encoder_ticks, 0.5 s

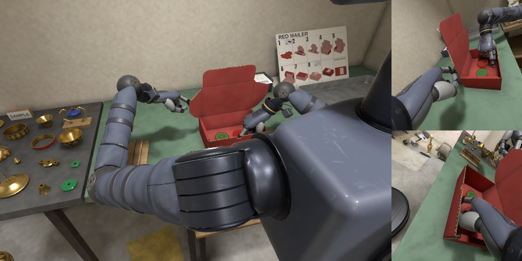R joints 39 25 -42 98 66 -83 -30, 486 -58 854, -8 -5 -100, 20 98 -7, 0, tips 33 78 94, 29 110 121, 5 41 64, -10 38 59, -22 38 55. L joints 44 41 -24 87 89 -81 -31, 569 215 970, -7 -29 -95, -54 82 -21, 0, tips 33 -78 95, 26 -108 122, 5 -40 64, -10 -38 58, -22 -37 54. Torso joints 686. Base. Camera -122 282 1444, 77 -14 -62, -21 -98 -4
2497,2333,1568,3160,2799,1099,1712,0,33,78,94,29,110,121,5,41,64,-10,38,59,-22,38,55,2548,2511,1776,3036,3066,1131,1699,0,33,-78,95,26,-108,122,5,-40,64,-10,-38,58,-22,-37,54,686,0,0,2048

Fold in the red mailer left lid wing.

2500,2330,1561,3156,2791,1094,1717,0,33,78,94,27,108,122,5,41,64,-10,38,59,-22,38,55,2505,2479,1773,3125,3011,1225,1717,0,33,-78,95,31,-111,121,5,-40,64,-10,-38,59,-21,-37,55,685,0,0,2048
